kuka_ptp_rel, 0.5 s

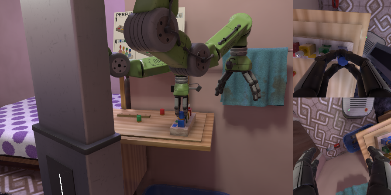R joints 6 -25 74 65 120 147 24, 459 -236 238, 2 0 -100, -1 100 0, 126, tips 18 -74 147, 18 74 147, -18 74 147, -18 -74 147. L joints -24 -7 49 54 140 118 -170, 470 27 108, 0 0 -100, -90 -44 0, 0, tips 19 2 145, 18 -5 147, -18 0 143, -18 8 146. Torso joints 829. Base. Camera -461 -593 472, 72 65 -24, 66 -75 -4

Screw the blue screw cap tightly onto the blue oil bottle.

L: PTP_REL {A1 -0.05, A2 1.81, A3 -4.93, A4 4.75, A5 -1.22, A6 2.50, A7 44.10}
L: GRIP(25.3)
L: SET_thumb({thumb_x -0.3, thumb_y 31.5, thumb_z 8.6})
L: SET_index({index_x 0.0, index_y -36.6, index_z 12.4})
L: SET_middle({middle_x 0.0, middle_y -35.0, middle_z 11.7})
L: SET_ring({ring_x 0.0, ring_y 33.6, ring_z 11.9})
